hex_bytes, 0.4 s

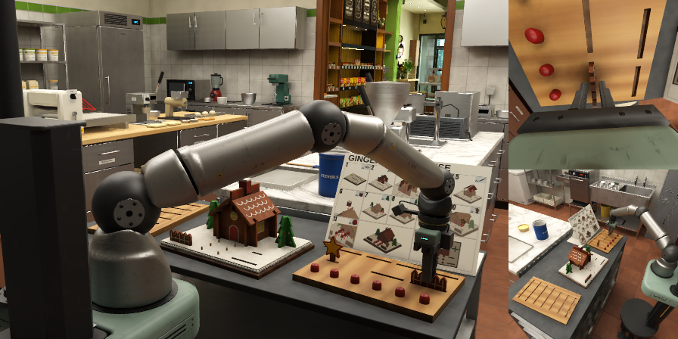R 417 477 1095, 0 100 0, 60 0 80, 22. Base. Camera 525, 0 20 98, 100 -1 0

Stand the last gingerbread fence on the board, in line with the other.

8027FF864800800800CC5800800800
